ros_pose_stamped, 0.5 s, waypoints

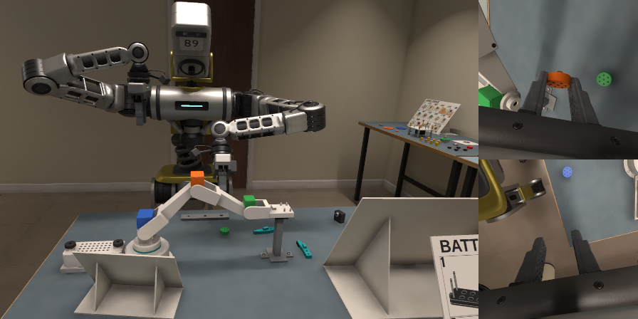R 208 -161 327, 0 0 -100, 100 -6 0, 35. L 412 87 136, 56 -1 -83, -83 0 -56, 29. Base. Camera 1268 3 513, -95 14 -28, 14 99 4
right_pose: {position: {x: 0.2081, y: -0.1614, z: 0.3269}, orientation: {x: 0.729, y: 0.685, z: 0.000, w: 0.001}}
right_gripper: {position: 0.0350}
left_pose: {position: {x: 0.4123, y: 0.0872, z: 0.1360}, orientation: {x: -0.674, y: 0.679, z: -0.209, w: 0.203}}
left_gripper: {position: 0.0289}
base: {forward: 0.0000, left: 0.0000, turn_left: 0.000}

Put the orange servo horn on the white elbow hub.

right_pose: {position: {x: 0.2081, y: -0.1613, z: 0.3270}, orientation: {x: 0.729, y: 0.685, z: 0.000, w: 0.002}}
left_pose: {position: {x: 0.4065, y: 0.0443, z: 0.1900}, orientation: {x: -0.879, y: 0.325, z: -0.350, w: 0.025}}
left_gripper: {position: 0.0000}
